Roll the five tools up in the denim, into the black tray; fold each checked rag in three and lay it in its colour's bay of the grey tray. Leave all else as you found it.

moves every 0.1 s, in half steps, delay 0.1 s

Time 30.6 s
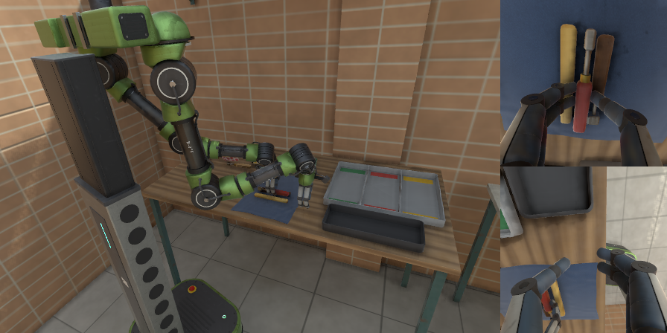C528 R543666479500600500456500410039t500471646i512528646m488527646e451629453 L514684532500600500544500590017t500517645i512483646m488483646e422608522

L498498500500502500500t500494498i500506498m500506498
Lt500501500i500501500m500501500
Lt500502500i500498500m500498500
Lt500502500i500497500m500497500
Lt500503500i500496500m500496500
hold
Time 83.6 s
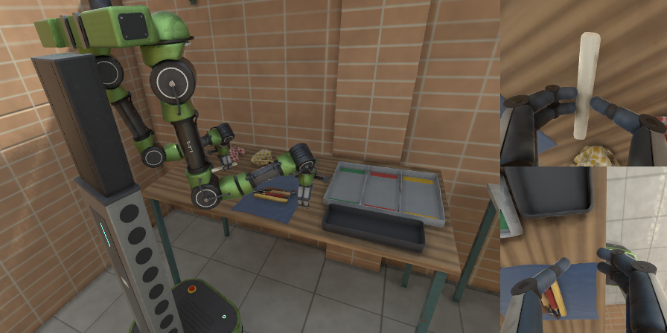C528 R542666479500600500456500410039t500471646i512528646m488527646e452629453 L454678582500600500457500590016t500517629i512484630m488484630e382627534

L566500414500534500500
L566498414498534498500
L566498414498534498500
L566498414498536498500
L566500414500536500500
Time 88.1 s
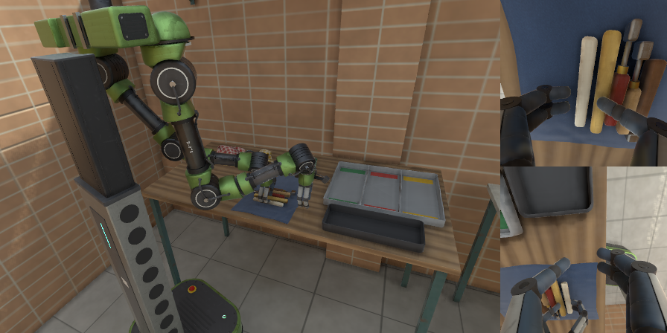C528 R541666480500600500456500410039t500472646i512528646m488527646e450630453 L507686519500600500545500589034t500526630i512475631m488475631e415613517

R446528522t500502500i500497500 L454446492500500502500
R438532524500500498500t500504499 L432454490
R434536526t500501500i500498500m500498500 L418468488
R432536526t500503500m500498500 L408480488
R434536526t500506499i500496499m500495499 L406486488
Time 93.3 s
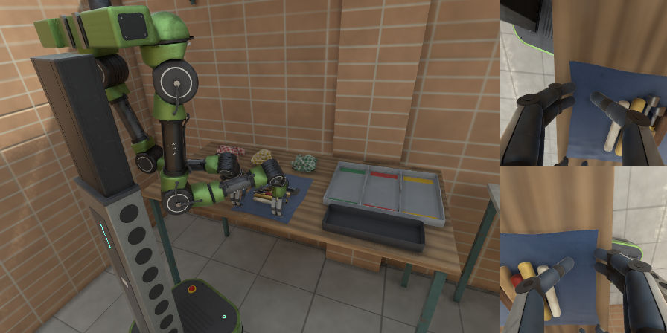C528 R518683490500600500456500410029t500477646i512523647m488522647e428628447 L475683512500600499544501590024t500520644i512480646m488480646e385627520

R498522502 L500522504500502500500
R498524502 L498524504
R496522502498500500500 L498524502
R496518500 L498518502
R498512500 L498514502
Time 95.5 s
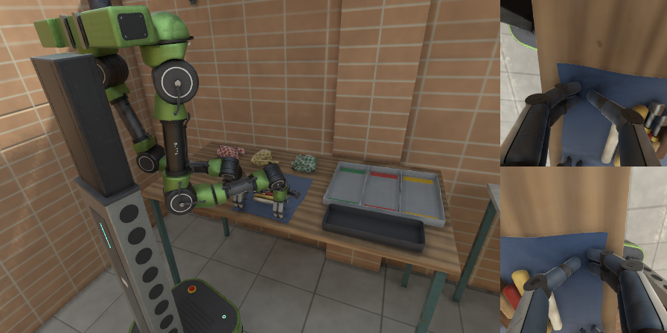C528 R519690492500600499456499410008t500487645i512513646m488513646e430629447 L477689515500600499545501589008t500513645i512488647m488488647e386626520

R500500506t500513494i500489496m500489496 L500498506t500495500i500505500m500505500
Rt500513494i500489496m500489496 L500498504t500498501i500503501m500503501
R498498502t500508496 Lt500501503i500501502m500501502
Rt500494505i500503503m500502503 Lt500498501i500504501m500504501
Rt500496505i500501503m500500503 Lt500495498i500504498m500504498
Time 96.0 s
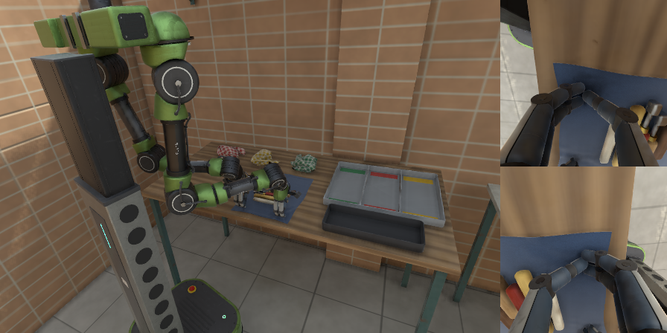C528 R519690493500600499456499410000t500497641i512505644m488505644e431629448 L478689516500600499545501589000t500507645i512493646m488494646e386626521

Rt500497504i500500502 Lt500485492i500512494m500512494
Rt500503501i500496500m500496500 Lt500477486i500518490m500518490
Rt500505500i500495500m500495500 Lt500478487i500518491m500518491
Ri500495500
Rt500502499i500499499m500498499
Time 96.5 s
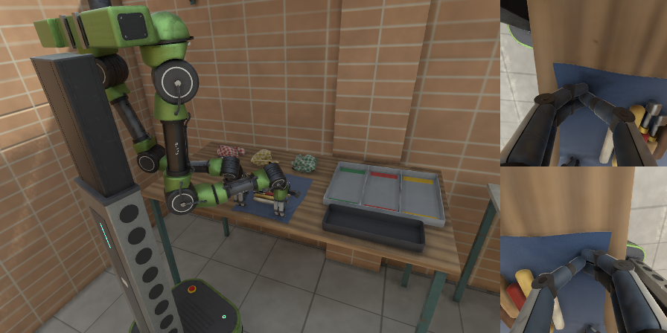C528 R519689493500600500456500410000t500495646i512505647m488504647e431629448 L478689516500600499545501589000t500501643i512498645m488498645e386626521

Rt500509496i500494497m500492497
R496502498t500507496i500495497m500494497 L498500498t500484490i500514492m500514492
R496500496t500501498i500500499m500500498 L496498496t500495496i500504497m500504497
R494500494t500494499i500505500m500506499 L494498494t500508502i500492501m500492501
R494500492t500486500i500513500m500513500 L494498492t500517503i500485502m500485502
R494498492t500491501i500507501m500508501 L492498492t500512503i500489502m500489502
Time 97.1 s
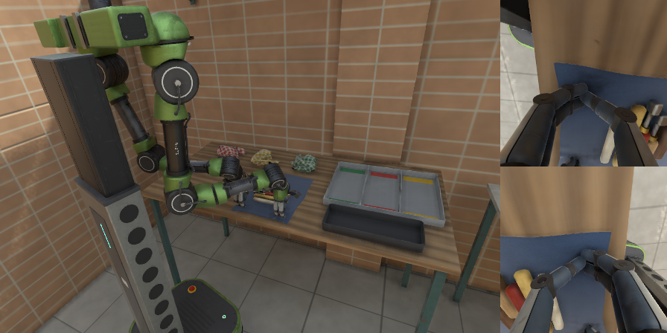C528 R519690492500600500456500410000t500491645i512508646m488508646e430629447 L477689515500600499545501589000t500507644i512493646m488493646e386626521

R494498492t500485501i500513501m500513501 L494498492t500515502i500485501m500485501
R496498494t500491500i500506500m500507500 L494498492t500506500i500494500m500494500
R496498494t500483500i500515500m500516500 L494498492t500511500i500488500m500488500
R496498494t500487500i500514500m500515500
Rt500492500i500510500m500513500
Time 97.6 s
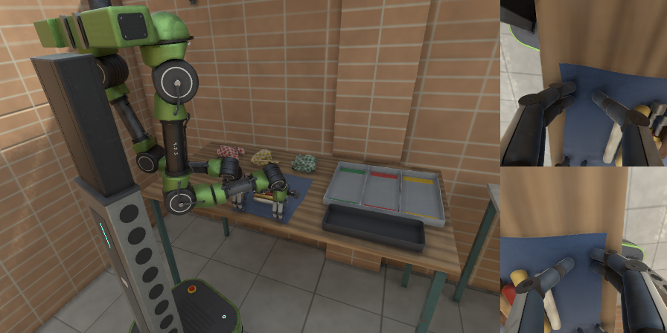C528 R518689491500600500456500410030t500474645i512521646m488521646e429629447 L477689514500600499545501589028t500523646i512478647m488478647e386627520

Rt500499500i500507500m500509500 Lt500503500
Rt500501500i500501500m500503500
Rt500506499i500495499m500494499
Rt500511497i500490498m500488498
Rt500515496i500487497m500485497
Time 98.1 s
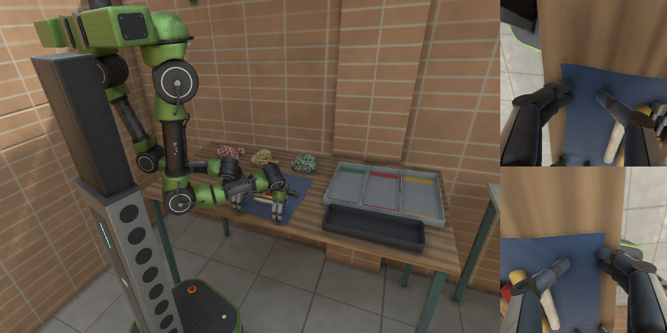C528 R518689491500600499456500410038t500472645i512526646m488529646e429628447 L476689513500600499545501589037t500527646i512473647m488473647e385627520

Rt500510497i500490498m500489498
Rt500493503i500506502m500505502
hold
Rt500490503
L498500500
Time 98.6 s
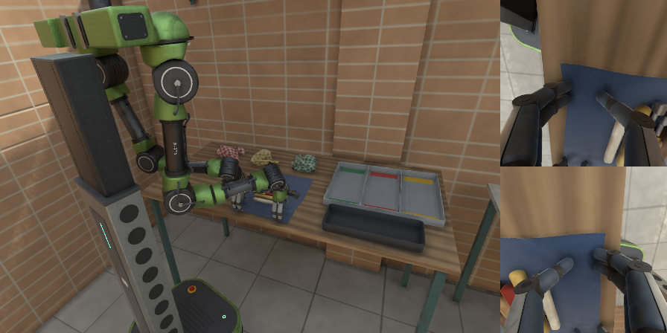C528 R518689491500600499456500410032t500475645i512523646m488524646e429628447 L477689513500600499545501589037t500527646i512473647m488473647e385627520

R496502500 L498502500
hold
Ri500501500 L498502500
hold
hold
R498504500i500502500 L498504498
R498506500m500502500
L496506498
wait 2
R498506500t500502500i500499500m500499500 L498506502t500498500i500502500m500502500
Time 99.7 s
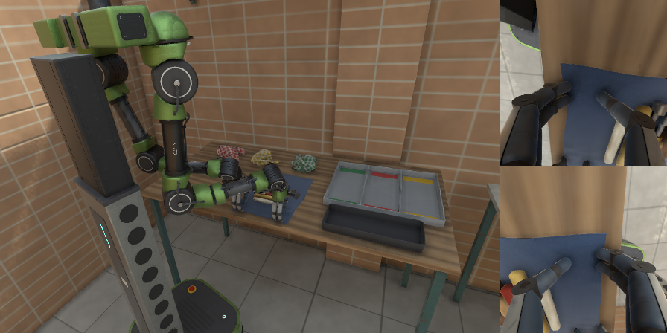C528 R518690491500600499456500410036t500473645i512526646m488526646e429628447 L477689513500600499545500589037t500528646i512474646m488474647e386626520

Rt500507498i500495499m500495499 Lt500493498i500505499m500505499
R500506502t500512496i500491498m500491498 L500506504500500500500t500487496i500509498m500510498
R500504504t500514496i500489498m500489498 L500504504t500480493i500515496m500515496
Rt500512496i500491498m500491498 L500502506t500480492i500516495m500516495
R500502504t500508498i500493499m500493499 L500502506t500486495i500513496m500513496
R500500504t500506499i500494499m500494499 L500500506t500494499i500507499m500507499
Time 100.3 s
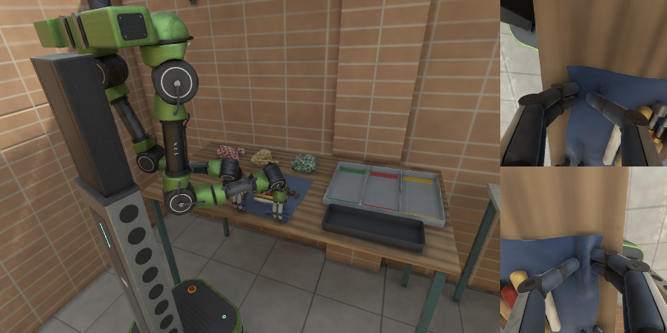C528 R518690491500600499456499410013t500487641i512516644m488517644e430629447 L477690514500600499545501589005t500509640i512487643m488487643e386627520

R500500504t500504500i500495500m500495500 Lt500514508i500490505m500491505
R500500504t500504500i500495500m500495500 L500498504t500514507i500490505
R500500504t500504500i500496500m500496500 Lt500511506i500493504m500493504
R500500504i500496500m500496500 L498500504m500495502
R500500504t500503500 L498502504t500501501i500499501m500499501
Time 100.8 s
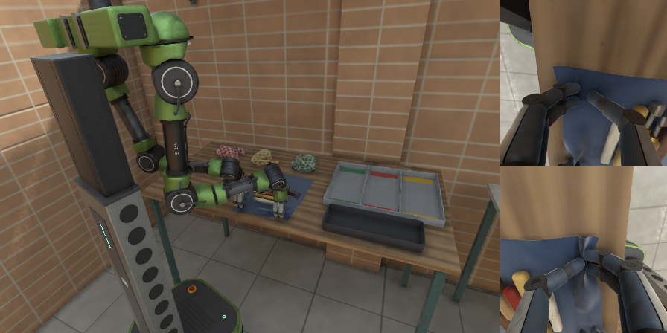C528 R519690492500600499456499410000t500494640i512509643m488509643e430629448 L477690515500600499545500589011t500514644i512486645m488487645e386626520

R500500504t500502500 L500502504t500495498i500504499m500505499
R500500506t500503500i500497500m500497500 L500504506t500489495i500509497m500509497
R500500506 Lt500484493i500513495m500514495
R500500506t500504499i500495499m500495499 L500502506t500484492i500513494m500513494
R500500506t500506497i500494498m500494498 L500498504t500488495i500510496m500511496
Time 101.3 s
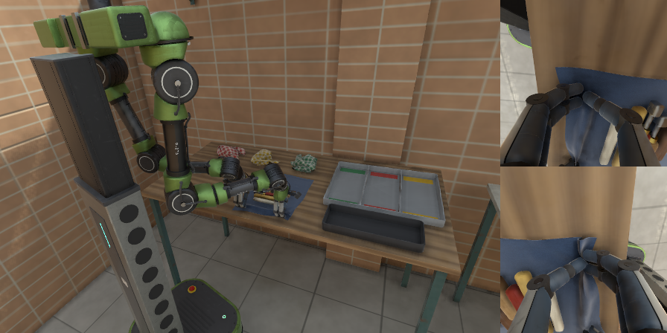C528 R519690493500600499456499410000t500495642i512507644m488508644e431629448 L478690516500600499545501589000t500505640i512493643m488494644e386626521

L500498504t500490495i500509497m500510496
R500500506t500507497i500494498m500494498 L500498504t500490495i500510497m500511496
L500498504t500489494i500511496m500511495
Lt500488494i500511495m500511495
Lt500507506i500498503m500498503
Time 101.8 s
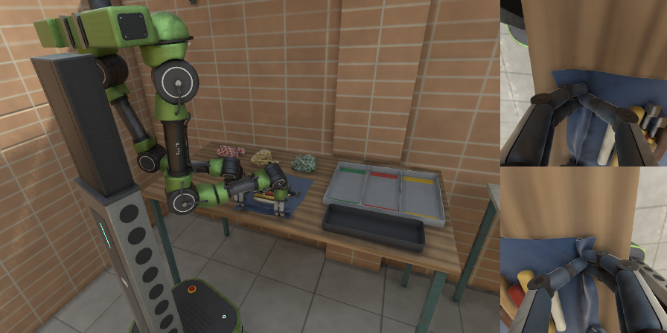C528 R520690494500600499456499410000t500495642i512507644m488507644e432629448 L478690517500600499545501589000t500501640i512497643m488497643e386626521

Rm500493498 Lt500506506
Lt500504505i500499503m500500503
L498502500t500500502i500502501m500502501
Ri500493498 Lt500498501i500503501m500503501
Lt500497500i500504500m500503500
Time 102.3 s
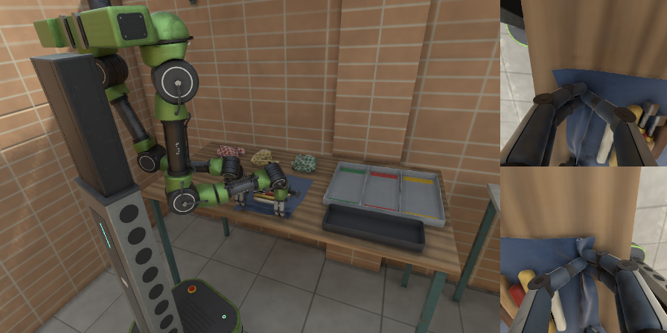C528 R520690494500600499456499410000t500495642i512507644m488507645e432629448 L478689517500600499545500589000t500504645i512496646m488497646e386626521

Rt500508497 Lt500492496i500507497m500507497
Ri500493497m500493497 Lt500482490i500515492m500515492
Lt500476485i500520489m500520489
hold
Rm500492497 Lt500479487i500518490
Lt500480487
L498494500t500483490i500515492m500515492
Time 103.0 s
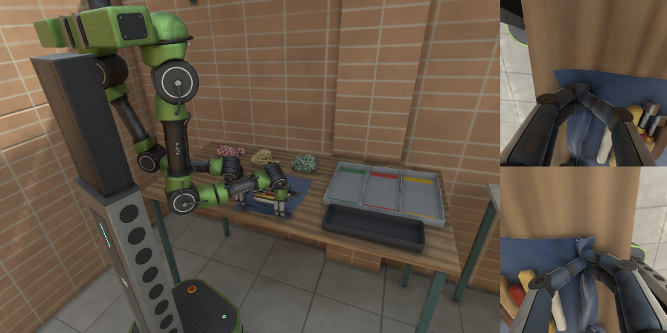C528 R520690494500600499456500410000t500495643i512506645m488507645e432629448 L478690517500600499545500589000t500500643i512499646m488499646e386626521

L498482498t500492496i500508496m500508496
L500478496498500500500t500509501i500492500m500492500
L500478496t500515502i500489500m500490500
L498486496498500502500t500511501m500490500
L498490498498500502500t500512502i500489501m500489501
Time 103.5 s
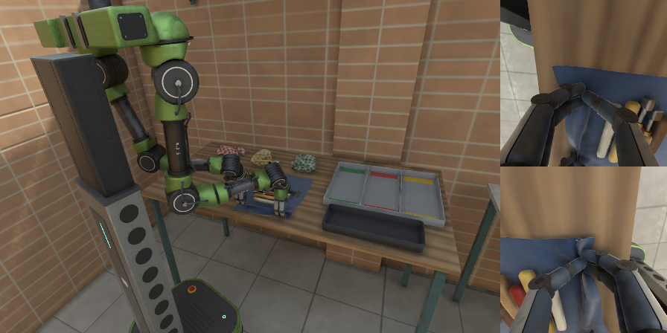C528 R520690494500600499456499410000t500495643i512506645m488507645e432629448 L478687516500600499545501589000t500509645i512492646m488493646e386626521

Li500492501m500492501
L498496498t500513500i500486500m500486500
L496498498498500500500t500513500i500487500m500487500
hold
hold
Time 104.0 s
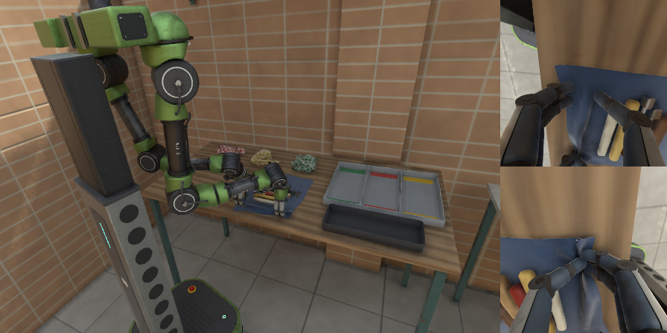C528 R520690494500600499456499410000t500495643i512506645m488507645e432629448 L478686516499600498545503589033t500526646i512476646m488476646e387626521

L498500500
Lm500499500
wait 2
L498504500
L498510500
L498516500
L498518498
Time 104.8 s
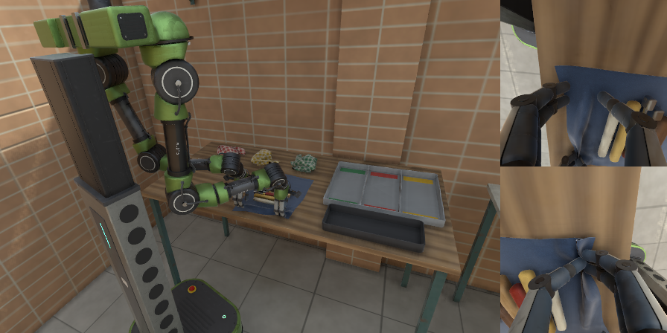C528 R520690494500600499456499410000t500495643i512506645m488507645e432629448 L478687516499600497545503589040t500529646i512472646m488473647e387626521

L498516498
L498514498
hold
hold
Rt500509496
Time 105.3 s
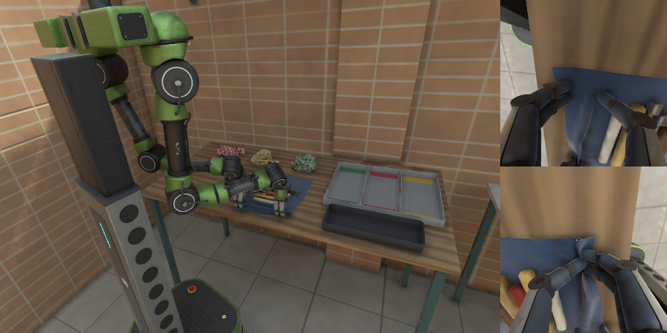C528 R520690494500600499456500410000t500495643i512506645m488507645e432629448 L478689516499600498545502589039t500529645i512472646m488472647e387626521

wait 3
L498504500t500495499i500504499m500504499
Lt500490498i500507499m500508499
L498504502t500488497i500509498m500509498
Lt500490498i500508499m500508499
Lt500495499
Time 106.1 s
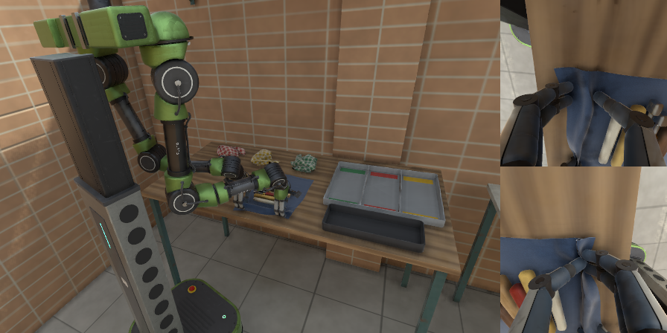C528 R520690494500600499456500410000t500495643i512507645m488507645e432629448 L478690516499600498545502589026t500521644i512478645m488478646e387626521

Lt500499501i500502501m500502501
Lt500501502i500500501m500500501
Lt500502502i500499501m500499501
Lt500505502i500497501m500497501
Lt500507502i500495501m500494501
Lt500508502i500494501
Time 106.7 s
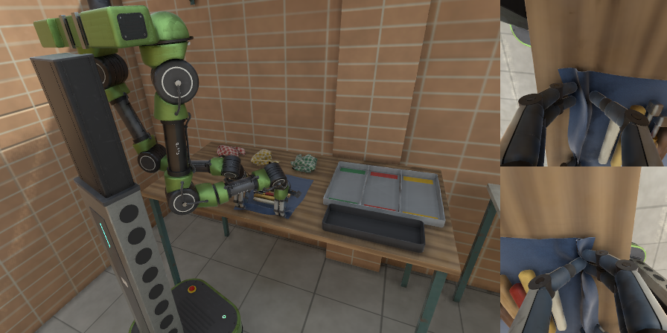C528 R520690494500600499456500410000t500495643i512507645m488507645e432629448 L478690516499600497545503589019t500518644i512481646m488481646e387626521

Lt500508502i500495501m500494501
Lt500508501i500496500
Lt500508501i500497500m500498500
Lt500505501i500499500m500501500
Lt500498500i500502500m500502499
